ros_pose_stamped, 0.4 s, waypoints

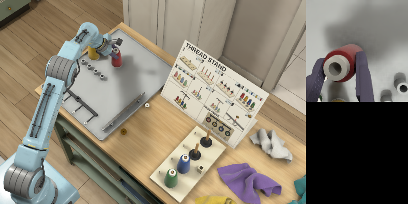R 737 216 90, 41 -42 -81, -71 -71 0, 41. Base. Camera -21 -639 1464, 42 34 -84, 66 -75 2
pose: {position: {x: 0.7374, y: 0.2161, z: 0.0902}, orientation: {x: 0.878, y: -0.365, z: 0.285, w: 0.118}}
gripper: {position: 0.0414}
base: {forward: 0.0000, left: 0.0000, turn_left: 0.000}

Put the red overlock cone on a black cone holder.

pose: {position: {x: 0.7375, y: 0.2159, z: 0.1170}, orientation: {x: 0.879, y: -0.365, z: 0.285, w: 0.118}}
gripper: {position: 0.0319}
